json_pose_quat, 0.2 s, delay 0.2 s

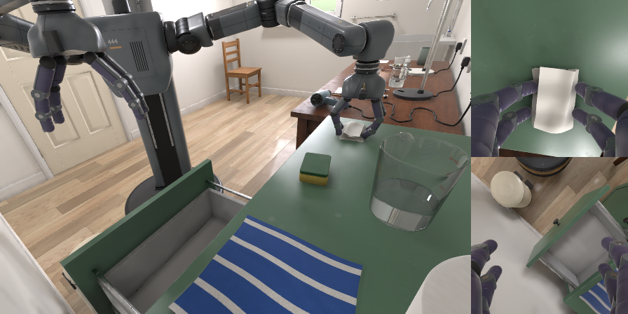R 677 38 1009, 0 0 -100, 0 100 0, 151, tips 22 -87 176, 22 87 176, -22 87 176, -22 -87 176. L 556 724 818, 0 3 -100, -59 -81 -2, 54, tips 22 46 176, 22 -27 177, -22 -38 176, -22 46 176. Camera 1178 256 1160, -85 10 -52, 16 98 -8
{"right": {"position": [0.677, 0.038, 1.009], "rotation": [0.000, 0.000, 1.000, 0.000], "gripper": 0.151, "thumb": [0.022, -0.087, 0.176], "index": [0.022, 0.087, 0.176], "middle": [-0.022, 0.087, 0.176], "ring": [-0.022, -0.087, 0.176]}, "left": {"position": [0.556, 0.724, 0.818], "rotation": [0.014, -0.950, 0.311, 0.006], "gripper": 0.054, "thumb": [0.022, 0.046, 0.176], "index": [0.022, -0.027, 0.177], "middle": [-0.022, -0.038, 0.176], "ring": [-0.022, 0.046, 0.176]}}

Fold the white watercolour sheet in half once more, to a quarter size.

{"right": {"position": [0.678, 0.039, 1.008]}, "left": {"position": [0.556, 0.724, 0.812], "rotation": [0.014, -0.951, 0.310, 0.007], "gripper": 0.038, "thumb": [0.022, 0.038, 0.177], "index": [0.022, -0.019, 0.175], "middle": [-0.022, -0.037, 0.176], "ring": [-0.022, 0.040, 0.177]}}
